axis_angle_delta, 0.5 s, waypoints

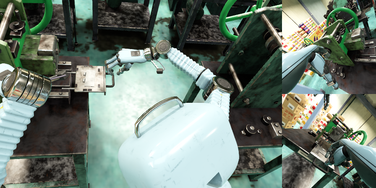R 579 -375 123, 19 18 -97, 69 68 26, 14, tips 16 74 127, 25 104 128, 7 105 127, -9 63 72, -20 61 63. L 610 50 340, 0 0 -100, -100 0 0, 108, tips 16 -23 126, 25 -155 127, 7 -155 127, -11 -156 122, -28 -156 103. Camera 141 185 919, 27 -54 -79, -77 -62 16

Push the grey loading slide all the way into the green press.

right position: -3.6 -3.7 -4.1; rotation: 0.78 -0.63 0.07 4.6; gripper: 1.4; thumb: 0.0 0.0 0.0; index: 0.0 0.0 0.0; middle: 0.0 0.0 0.0; ring: 0.0 0.0 0.0; little: 0.0 0.0 0.0
left position: 0.0 0.0 0.0; rotation: 0.27 -0.80 0.54 0.1
